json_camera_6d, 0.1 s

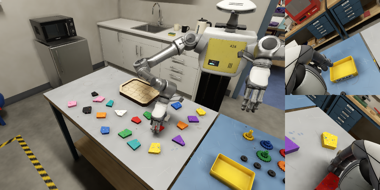R 93 186 900, -1 82 57, -54 47 -70, 47, tips 13 17 134, 26 80 136, 6 81 136, -11 44 72. L 454 21 700, 0 81 58, 42 -53 74, 104, tips 9 10 133, 25 -112 135, 7 -113 135, -11 -113 131. Base. Camera 1543, 0 -81 -58
{"right": {"position": [0.093, 0.186, 0.900], "rotation": [0.844, 0.312, -0.437, -0.537, 0.473, -0.699], "gripper": 0.047, "thumb": [0.013, 0.017, 0.134], "index": [0.026, 0.080, 0.136], "middle": [0.006, 0.081, 0.136], "ring": [-0.011, 0.044, 0.072]}, "left": {"position": [0.454, 0.021, 0.700], "rotation": [-0.906, -0.245, 0.344, 0.422, -0.529, 0.736], "gripper": 0.104, "thumb": [0.009, 0.010, 0.133], "index": [0.025, -0.112, 0.135], "middle": [0.007, -0.113, 0.135], "ring": [-0.011, -0.113, 0.131]}, "base": [0.000, 0.000, 0.000]}

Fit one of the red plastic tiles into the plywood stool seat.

{"right": {"position": [0.093, 0.186, 0.900], "rotation": [0.844, 0.312, -0.437, -0.537, 0.473, -0.699], "gripper": 0.029, "thumb": [0.014, 0.033, 0.132], "index": [0.025, 0.075, 0.135], "middle": [0.006, 0.075, 0.134], "ring": [-0.011, 0.044, 0.069]}, "left": {"position": [0.454, 0.021, 0.700], "rotation": [-0.906, -0.244, 0.345, 0.422, -0.529, 0.736], "gripper": 0.104, "thumb": [0.009, 0.010, 0.133], "index": [0.025, -0.112, 0.135], "middle": [0.007, -0.113, 0.135], "ring": [-0.011, -0.113, 0.131]}, "base": [0.000, 0.000, 0.000]}
